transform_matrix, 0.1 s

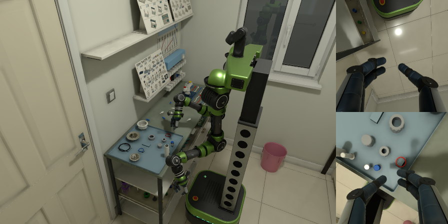R 415 50 902, 20 16 -97, 61 -79 0, 22, tips 0 -20 145, 12 19 147, -12 19 147. L 160 478 764, 0 0 -100, -94 35 0, 26, tips 0 22 146, 12 -21 146, -12 -21 146. Base. Camera -169 1314 1980, 37 -74 -56, -89 -45 0
right matrix: 0.763 0.614 0.203 0.415 0.593 -0.790 0.157 0.050 0.257 0.001 -0.966 0.902; gripper: 0.022; thumb: 0.000 -0.020 0.145; index: 0.012 0.019 0.147; middle: -0.012 0.019 0.147
left matrix: -0.349 -0.937 -0.004 0.160 -0.937 0.349 0.003 0.478 -0.001 0.005 -1.000 0.764; gripper: 0.026; thumb: 0.000 0.022 0.146; index: 0.012 -0.021 0.146; middle: -0.012 -0.021 0.146
base: 0.000 0.000 0.000

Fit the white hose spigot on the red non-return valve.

right matrix: 0.573 0.802 0.169 0.395 0.778 -0.597 0.196 0.142 0.258 0.019 -0.966 0.894
left matrix: -0.349 -0.937 -0.003 0.160 -0.937 0.349 0.003 0.478 -0.002 0.004 -1.000 0.764
